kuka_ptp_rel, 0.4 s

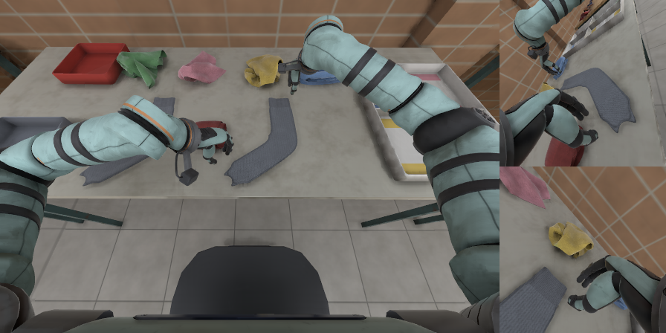R joints 81 44 -51 82 74 -91 79, 678 -139 73, -1 0 -100, 100 0 -1, 25, tips 13 21 104, 18 58 105, 3 59 105. L joints 64 55 -44 139 86 -98 74, 414 75 77, 0 0 -100, -72 69 0, 28, tips 13 -19 104, 18 -59 105, 4 -60 105. Torso joints 155. Base. Head 0 49. Camera 194 0 446, 46 0 -89, 0 -100 0

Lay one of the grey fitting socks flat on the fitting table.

R: PTP_REL {A1 -0.98, A2 -5.10, A3 -2.00, A4 -4.07, A5 -5.12, A6 3.26, A7 0.50}
R: GRIP(24.6)
R: SET_thumb({thumb_x 0.0, thumb_y -0.6, thumb_z -0.2})
R: SET_index({index_x 0.0, index_y 0.4, index_z 1.0})
L: PTP_REL {A1 -2.33, A2 -7.59, A3 -5.22, A4 -2.40, A5 -6.32, A6 2.71, A7 -8.08}
L: GRIP(23.3)
L: SET_thumb({thumb_x -0.2, thumb_y -0.6, thumb_z 0.3})
L: SET_index({index_x 0.0, index_y 1.0, index_z 0.0})
L: SET_middle({middle_x 0.0, middle_y 1.1, middle_z 0.2})
